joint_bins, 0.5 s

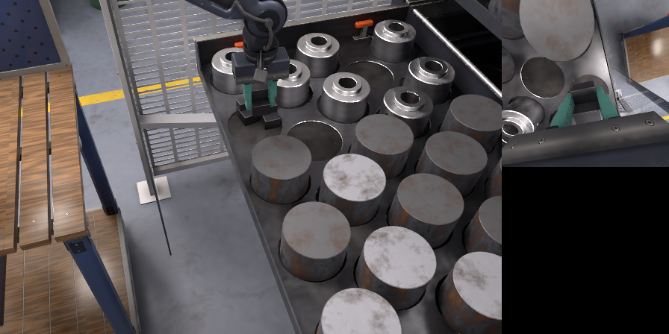R joints -83 35 4 89 -3 56 93, 199 703 128, 0 0 -100, -9 -100 0, 40. Camera 940 455 801, -63 19 -75, 29 96 0

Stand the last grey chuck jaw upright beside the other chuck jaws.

125 133 127 132 128 119 135 0
